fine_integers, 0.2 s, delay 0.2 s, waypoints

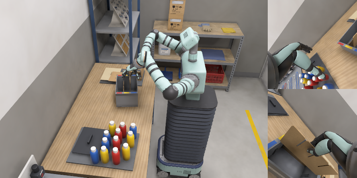R 501 6 263, 9 6 -99, 98 17 10, 0, tips 12 33 104, 18 44 105, 3 44 105. L 450 274 422, 0 0 -100, -100 0 0, 81, tips 13 10 103, 18 -89 104, 3 -90 105. Base. Camera 246 1574 1307, 11 -79 -60, -99 -13 -1
50064,573,26337,19925,23812,1569,0,1242,3337,10392,1776,4416,10531,303,4397,10545,44987,27350,42228,22199,-22192,58,8060,1269,1031,10332,1783,-8903,10426,343,-8952,10525,0,0,0

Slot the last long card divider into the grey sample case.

50149,55,25886,19939,23797,1547,0,1438,4571,9900,1697,3617,10202,360,3823,10256,44986,27291,42243,22214,-22193,5,8060,1269,1031,10332,1783,-8903,10426,343,-8952,10525,39,-38,0
